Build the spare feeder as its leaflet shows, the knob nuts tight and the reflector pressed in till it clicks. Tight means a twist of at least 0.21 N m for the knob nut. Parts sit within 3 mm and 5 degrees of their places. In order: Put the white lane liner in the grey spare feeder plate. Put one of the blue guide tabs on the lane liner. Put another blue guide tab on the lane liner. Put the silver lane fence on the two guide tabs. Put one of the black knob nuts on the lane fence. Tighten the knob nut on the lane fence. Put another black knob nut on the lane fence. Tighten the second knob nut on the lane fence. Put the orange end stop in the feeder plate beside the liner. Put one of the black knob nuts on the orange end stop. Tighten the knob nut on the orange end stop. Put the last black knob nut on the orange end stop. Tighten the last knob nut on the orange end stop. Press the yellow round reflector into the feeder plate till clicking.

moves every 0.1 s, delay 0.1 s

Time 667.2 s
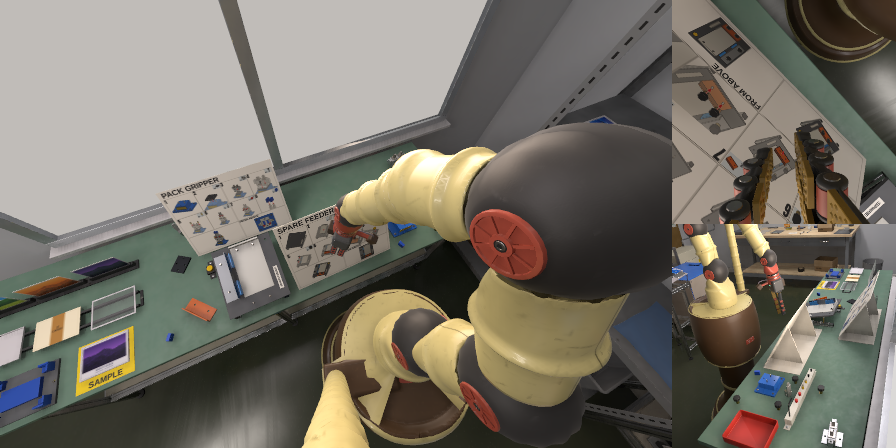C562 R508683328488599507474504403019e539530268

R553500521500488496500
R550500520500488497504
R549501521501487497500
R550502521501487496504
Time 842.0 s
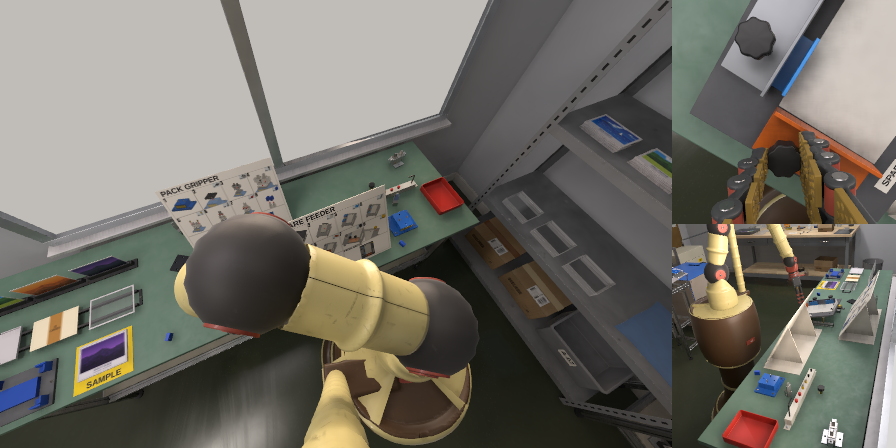C562 R427710286492598518568492573027e483550264

R502498500496553510500
R502498500496554510500
R502498500496554510500
R502498500496554510500
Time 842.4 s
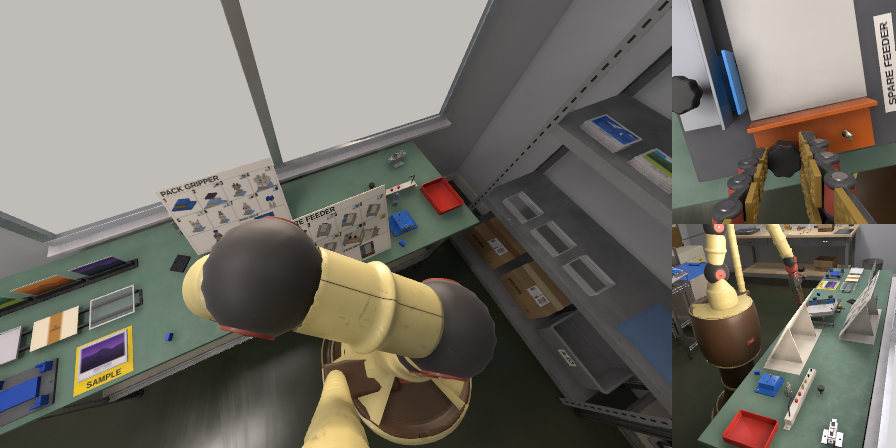C562 R427710286491598518600508504027e486552263

R502498500496554510500
R502498500496554510500
R502498499496554510500
R502497499495553510500
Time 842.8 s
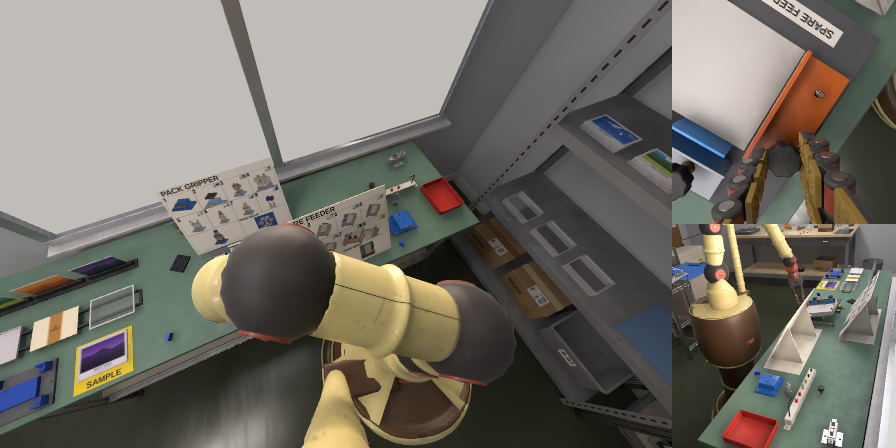C562 R427710286491598519571520433027e489554263

R502497499495553510500
R502497499495554510500
R502497499495554510500
R502497499495553510500
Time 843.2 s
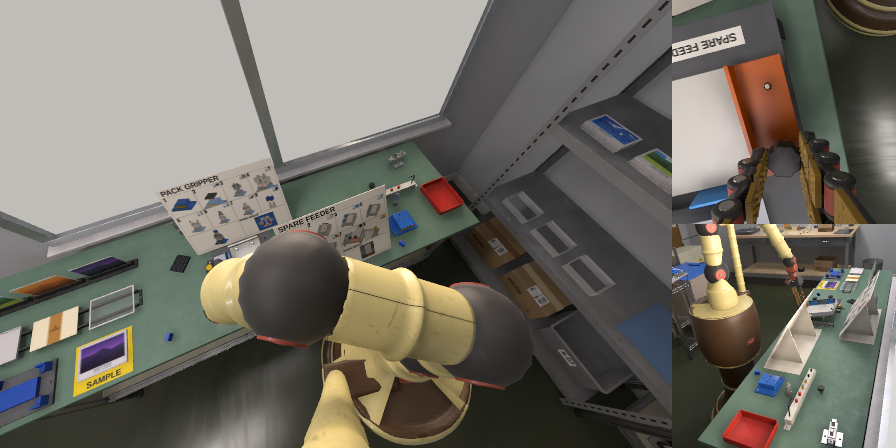C562 R427710286491598519500519402027e493556262

R502497499495553510500
R502497499495553510500
R502497499495553510500
R501497499495553510500
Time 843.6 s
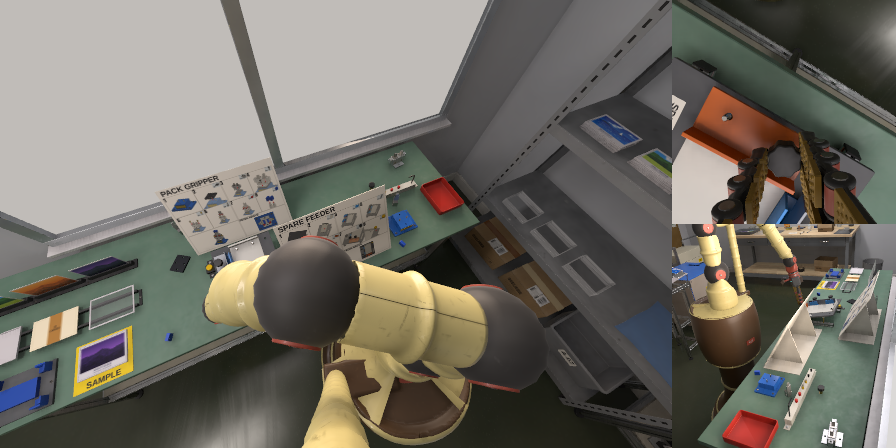C562 R427710286492598520429508430027e496559261

R501497499495554511500
R501497499495554511500
R501497500496553510500
R501497500496553510500
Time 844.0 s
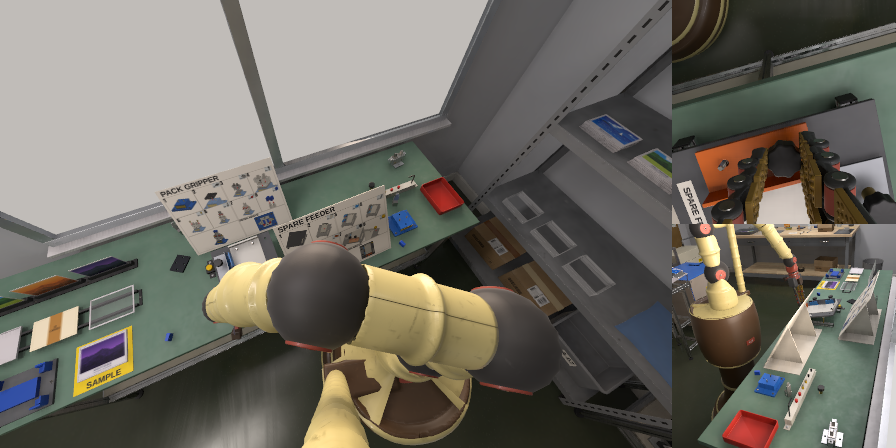C562 R427710286492598519400492500027e498561261

R501497500496553510500
R501497500496549509500
R501497499497541508500
R501497499498528505500
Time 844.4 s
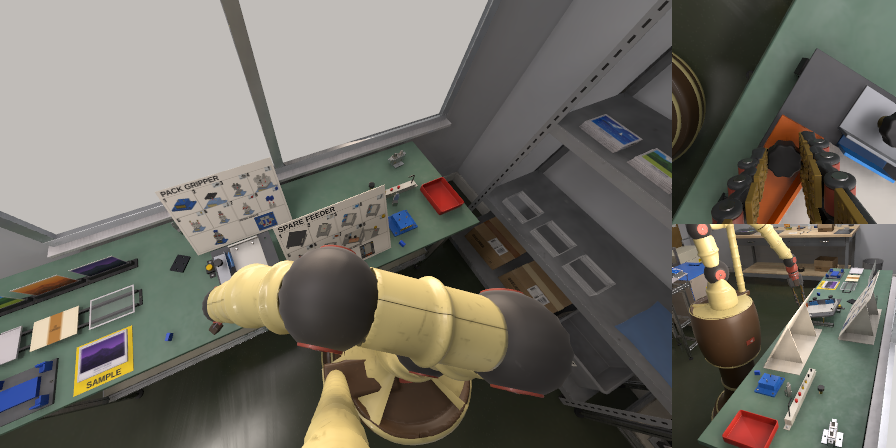C562 R427710286492598519430481569027e500563260

R501497500499513502500
hold
hold
R501497500500500500514
R501497500500500500512
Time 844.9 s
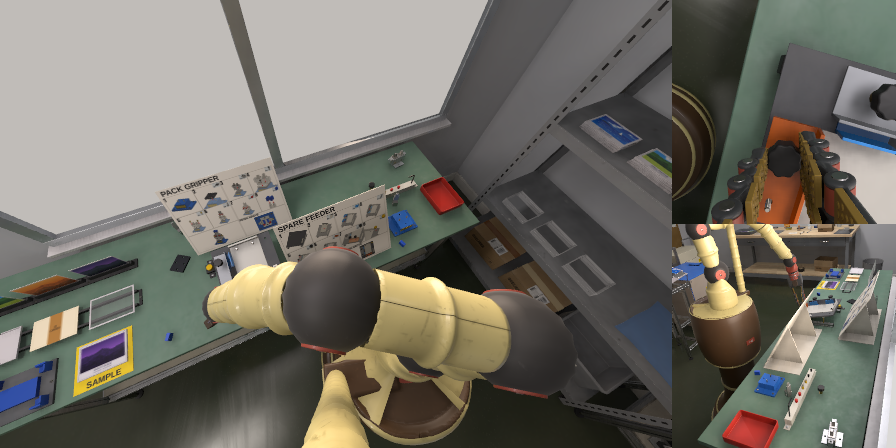C562 R427710286492598519435481573027e501563261

hold
hold
R501497499
hold
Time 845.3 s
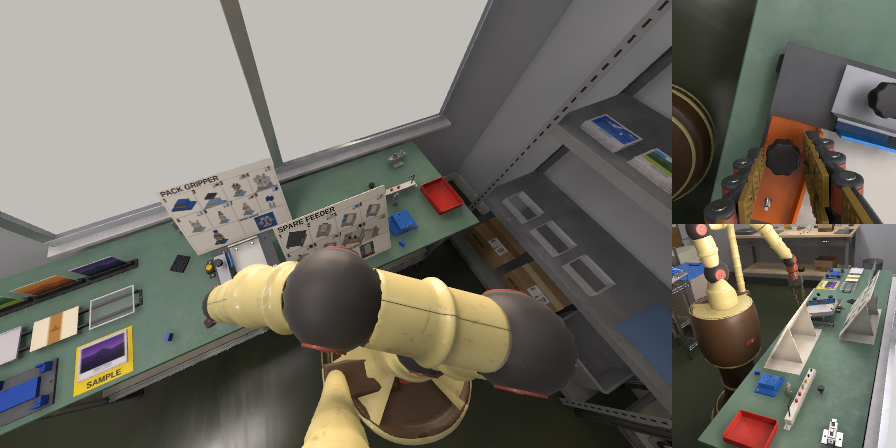C562 R427709286492598519435481573039e501563260

R501498498501498500500
R501497499501492499500
R502497499501483497500
R501497500503469494500
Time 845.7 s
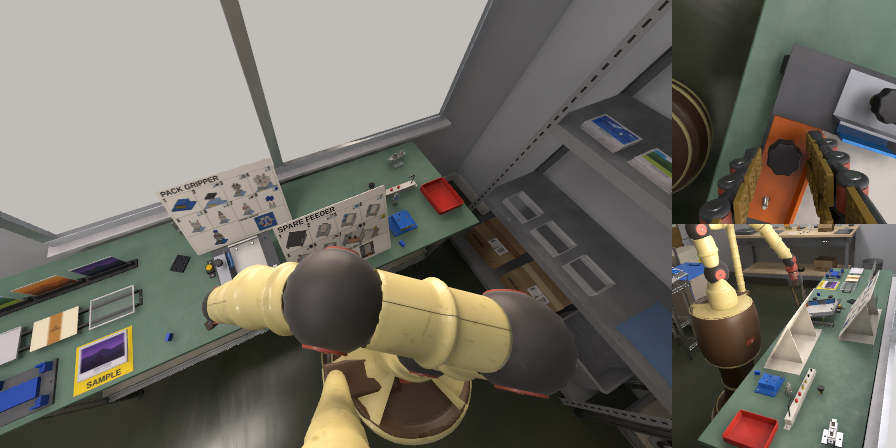C562 R427709286492598519426481565039e501563260

R501499499504456491500
R501499499504450490500
R502498499504449490500
R502498499505449490500
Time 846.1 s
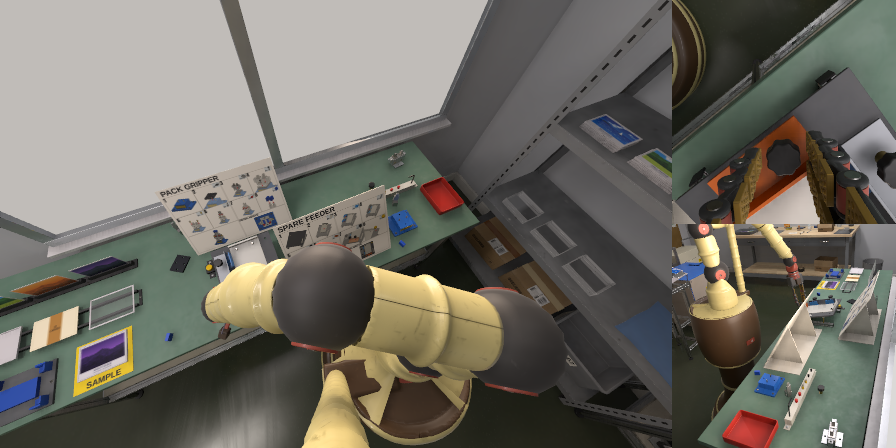C562 R427709285492598519400492502039e498560261

R501498499505449490500
R501499499504449490500
R502499499504449490500
R502499499504449491500
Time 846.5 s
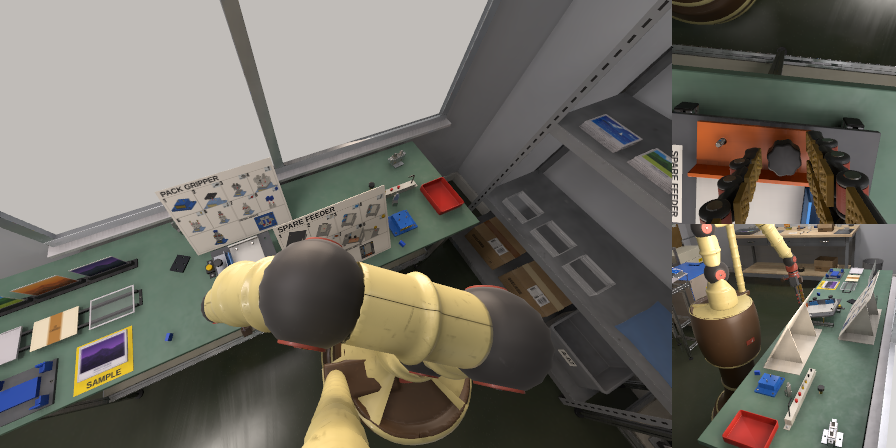C562 R427709285492598519426507433039e495558261

R501498499505448491500
R501497499505448490500
R500497500505449490500
R500498500504449490500
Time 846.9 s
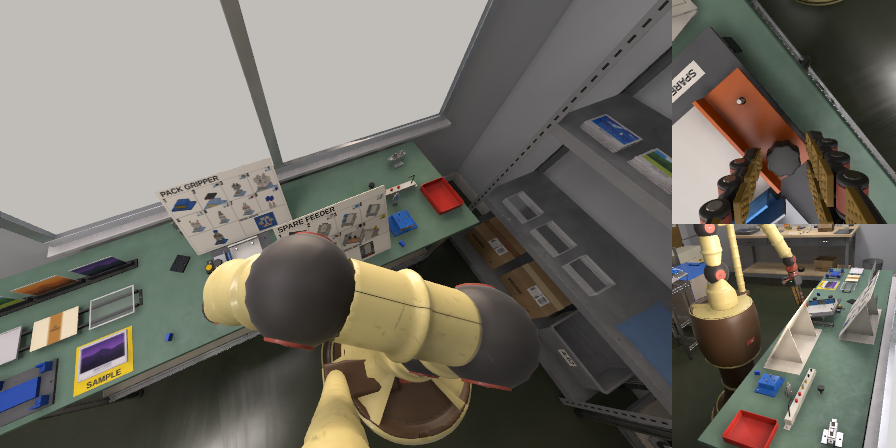C562 R427709285491598519503519402039e492556262

R501498500504449490500
R502498500505449490500
R502498499505449491500
R501498498505449491500
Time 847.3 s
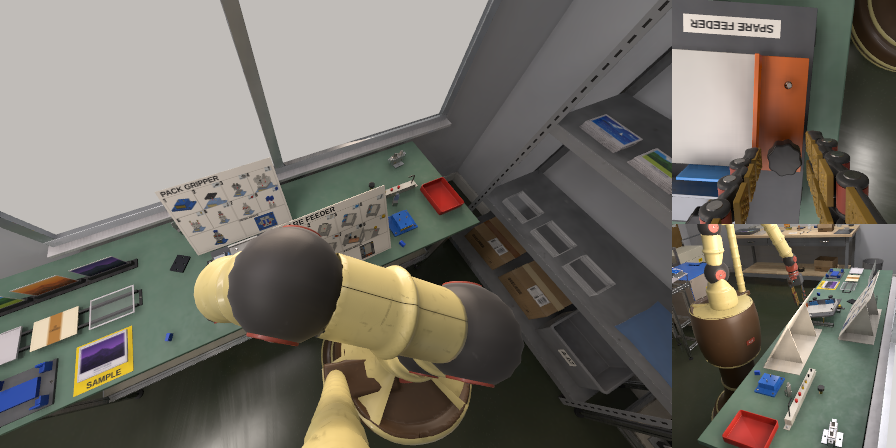C562 R427709285491598519564520426039e489553262

R501498499504449490500
R501499499504449490500
R501499500505449490500
R501498500505449490500
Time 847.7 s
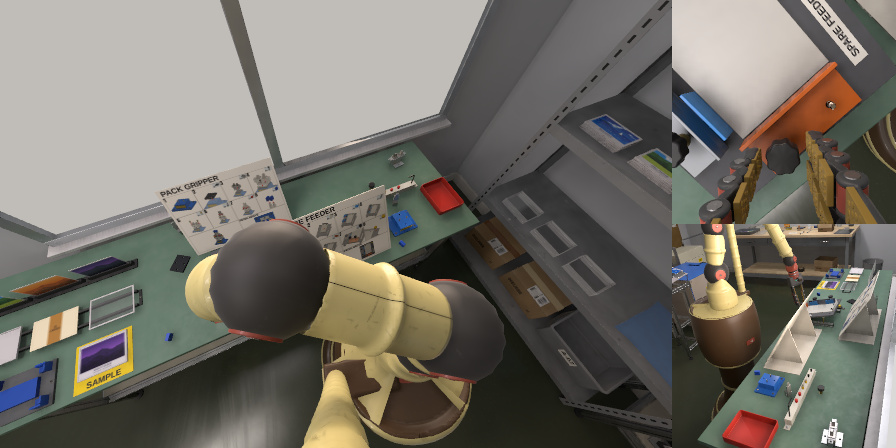C562 R427709285492598518599510491039e486551263

R501498499505449490500
R501499499504449491500
R501499499504449491500
R502499500504448490500
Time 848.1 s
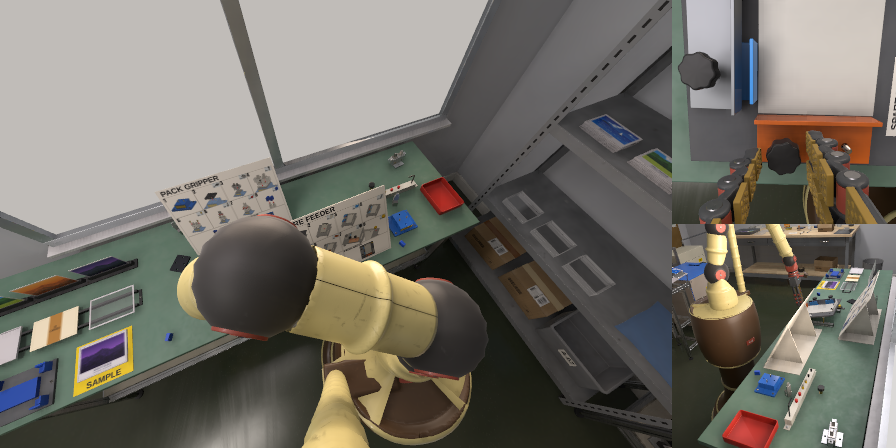C562 R427709285492598518579495562039e483550263

R501499499504451490500
R500499499504462493500
R500500499503475496500
R502500499501488498500
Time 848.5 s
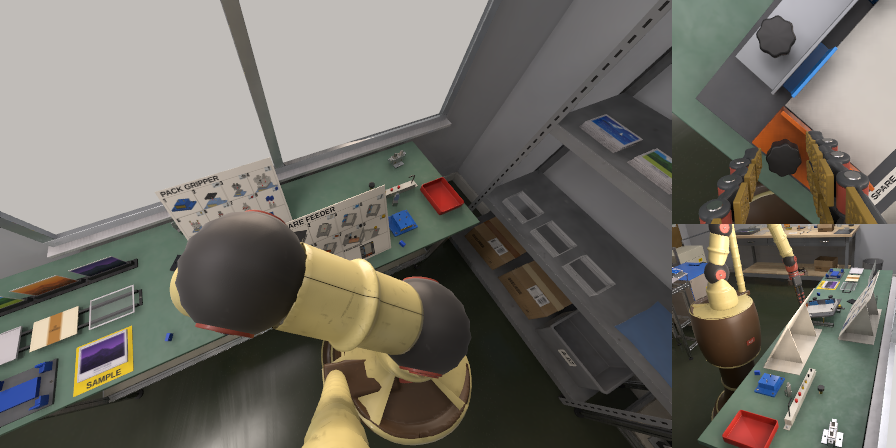C562 R427709285492598519532485593039e481549264

hold
R501498500500500500500
R501498500500500500462
hold
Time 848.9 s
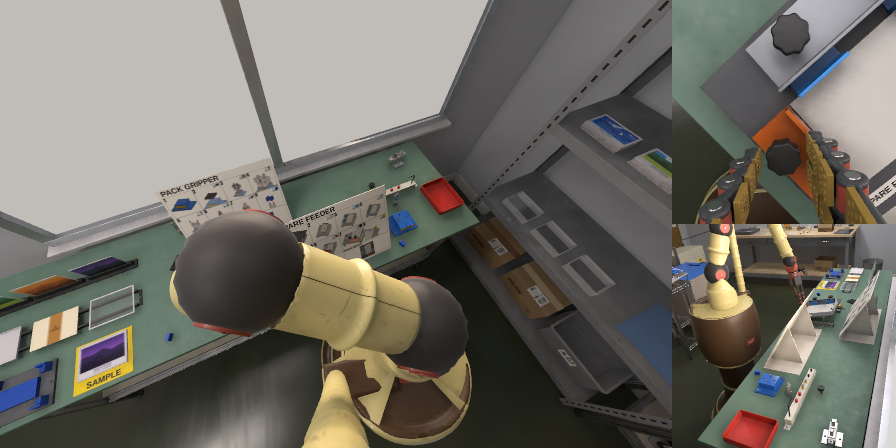C562 R427709286492598518529485595039e481549264

hold
hold
hold
hold
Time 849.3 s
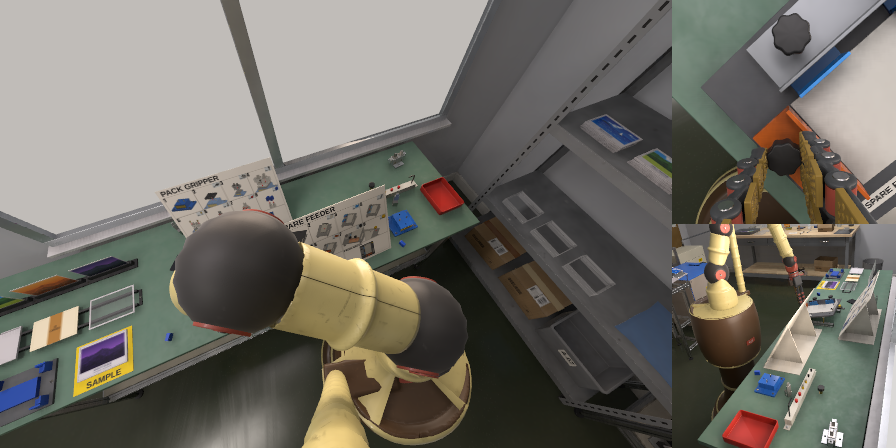C562 R427709286492598518529485595027e481549264

R501498500
hold
R501498500500502501500
R501498500499514503500
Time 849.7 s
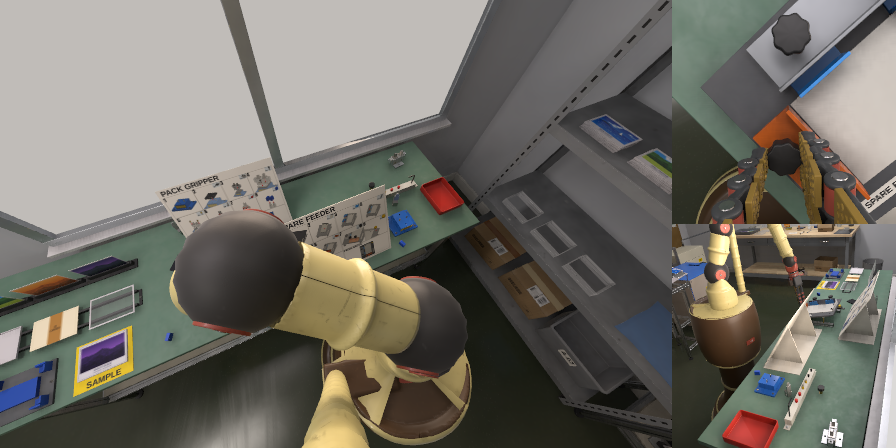C562 R427709286492598518530485594027e481549264

R500498500498528505500
R500498500497540508500
R501498500496549510500
R501498500496553510500
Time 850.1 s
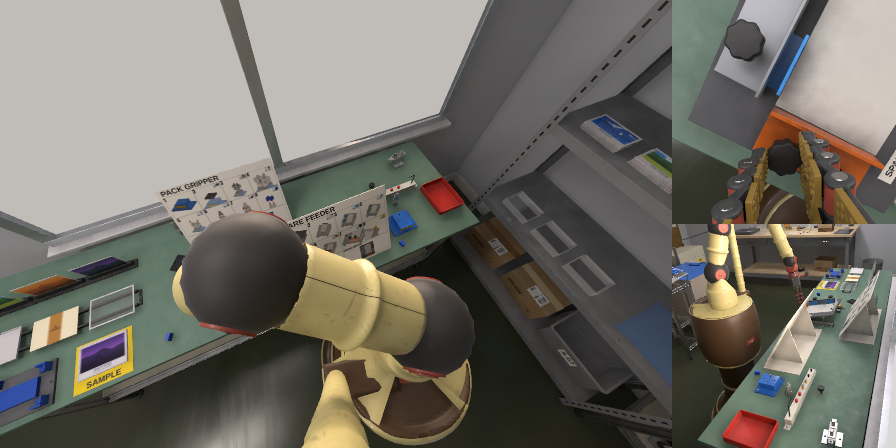C562 R427709286492598518575494566026e482550264

R501498500496554510500
R501498500496554510500
R501498500496554510500
R501499500496554510500
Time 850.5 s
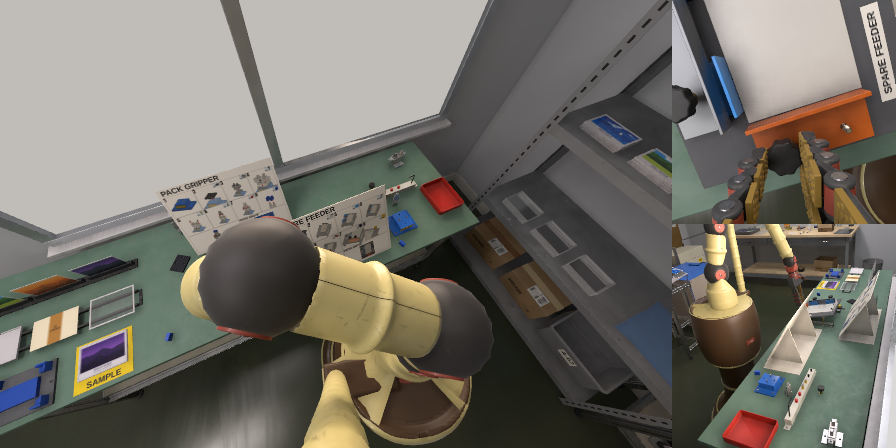C562 R427710286491598518599510495026e485552263

R502499500496554510500
R502498501495554510500
R502498501495554510500
R502498500495554510500
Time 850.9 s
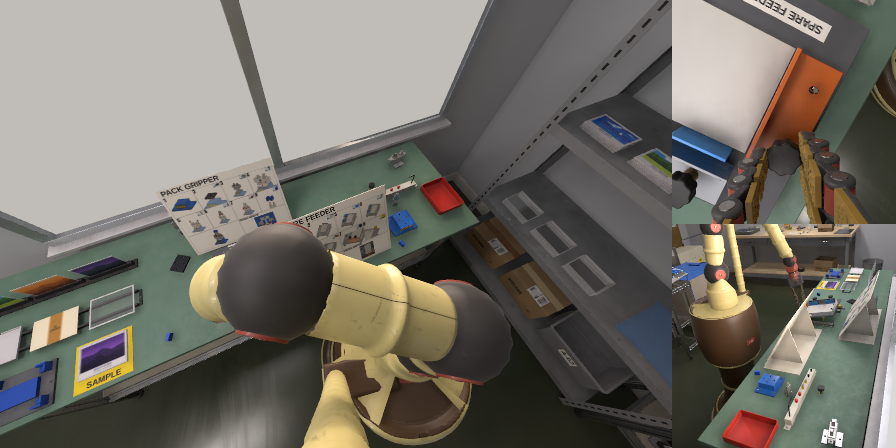C562 R427709286490598518557521420026e489554263

R502498500496554510500
R502497500495554510500
R502497500495554510500
R502497500495554510500
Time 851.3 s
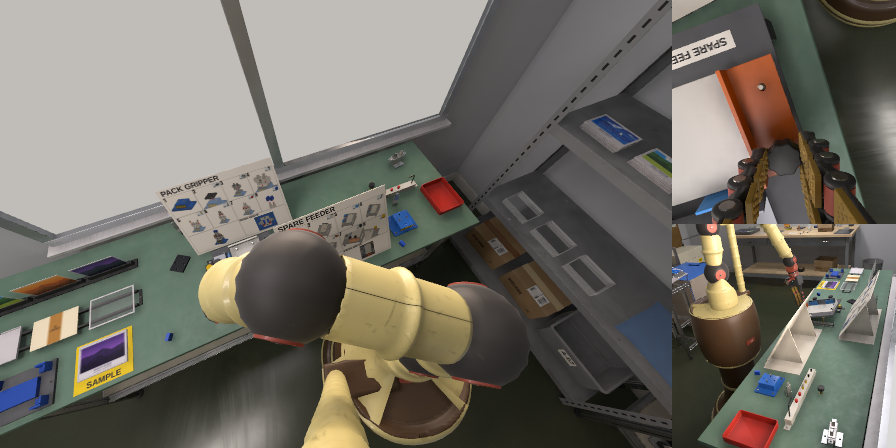C562 R427709286491598519481517403026e492556262

R502497500495554510500
R502497499495554510500
R502497499495554510500
R502497499495554510500
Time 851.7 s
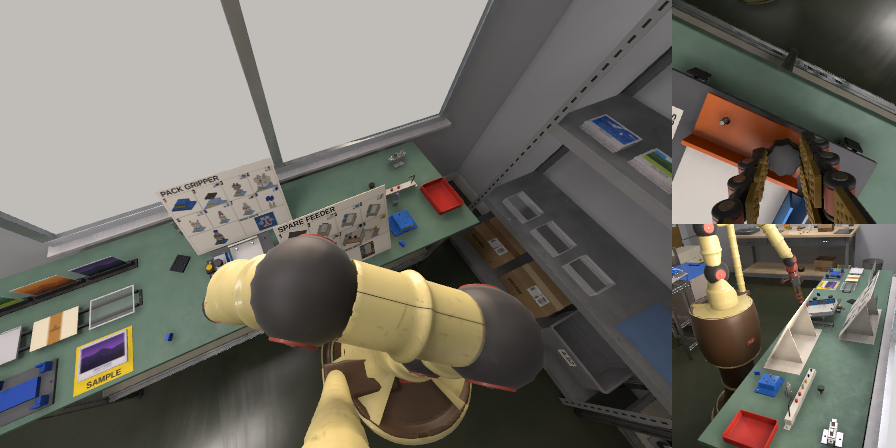C562 R427709286491598519423506437026e495558261

R502497498496554510500
R502497498496554510500
R502497498496554510500
R502497498495554511500
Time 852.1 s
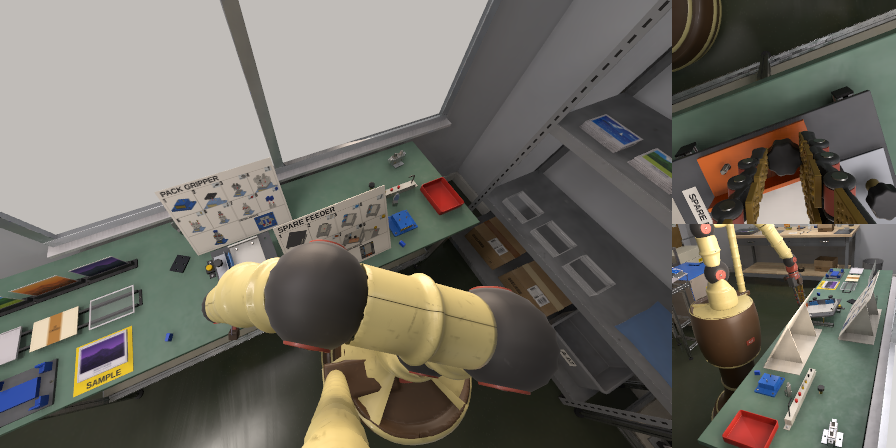C562 R427710285492598520401490509027e498560260

R501498499495553511500
R502498500496546509500
R502498499497537507500
R502498499498522504500
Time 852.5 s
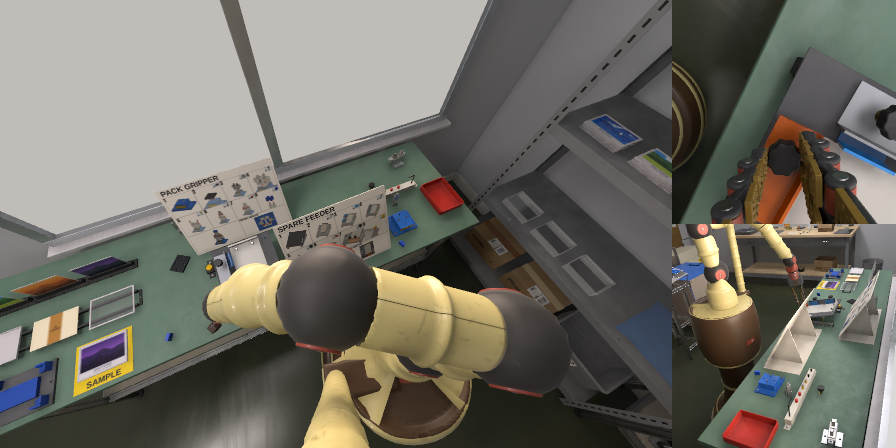C562 R427709285492598519429481568027e500562260

hold
R502498499500502500500
hold
hold
R502498499500501500515
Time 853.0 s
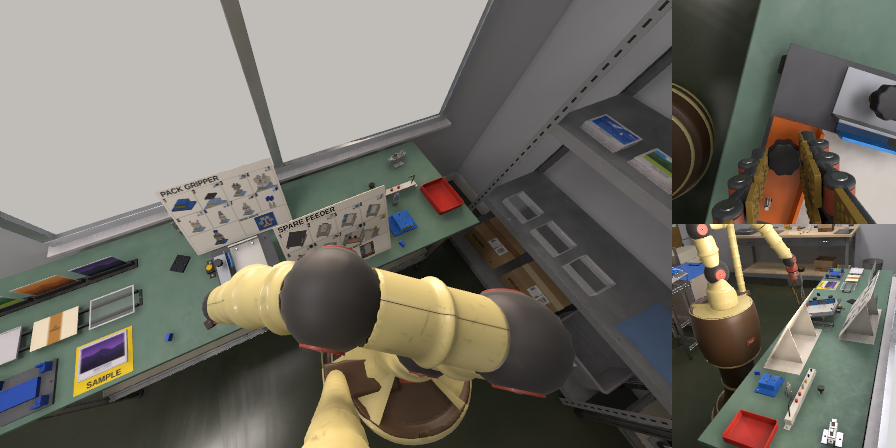C562 R427709285492598519434481572026e501562260

R502498499500501500509
hold
hold
Re505512498
R500499500
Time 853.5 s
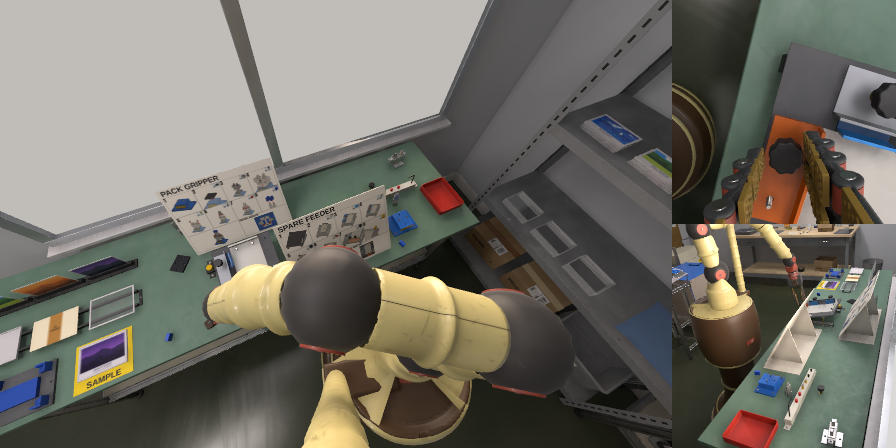C562 R427709285492598519434481573035e501563260

hold
hold
hold
hold
hold
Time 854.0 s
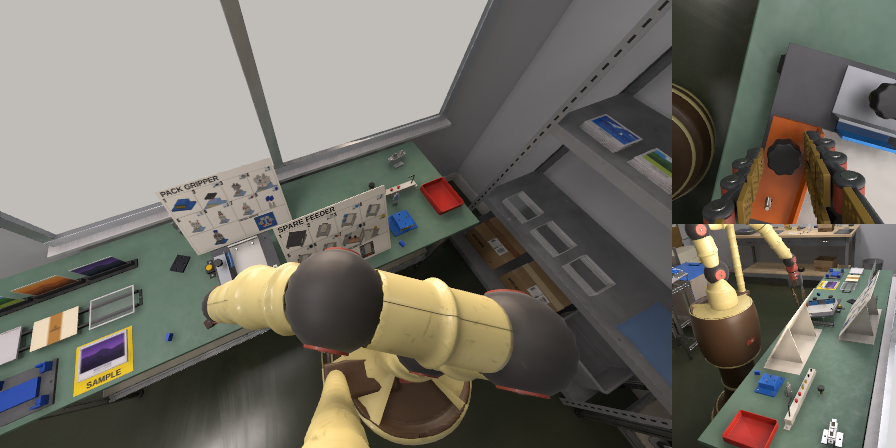C562 R427709285492598519435481573035e501564260

hold
R502499499
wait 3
R501492498
R501485496
